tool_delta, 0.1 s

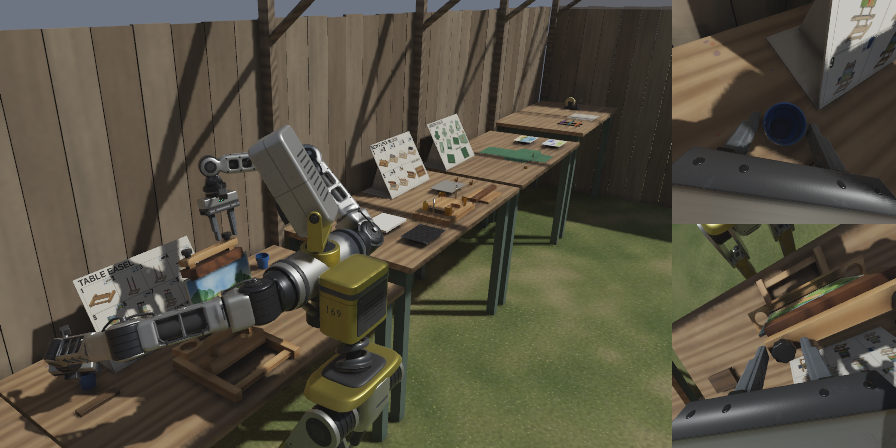R -333 654 1528, 18 98 -13, -75 6 -66, 45. L -718 980 1295, -11 77 63, 99 0 16, 65. Base. Camera 1036, 0 38 93, 100 0 0

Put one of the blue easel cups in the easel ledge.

R500500500500500500500 L500500500500500500480
